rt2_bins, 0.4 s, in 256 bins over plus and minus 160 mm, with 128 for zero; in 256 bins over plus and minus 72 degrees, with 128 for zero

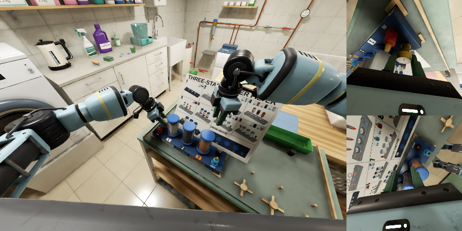R 478 -156 1058, 0 0 -100, -99 -12 0, 34. L 568 69 932, 7 -50 -86, 99 14 0, 37. Base. Head 3 45. Camera 151 5 1393, 71 4 -71, 5 -100 0

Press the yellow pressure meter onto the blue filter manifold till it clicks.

0 128 128 128 128 128 128 176 128 129 126 128 128 128 193 128 128 128 128 128
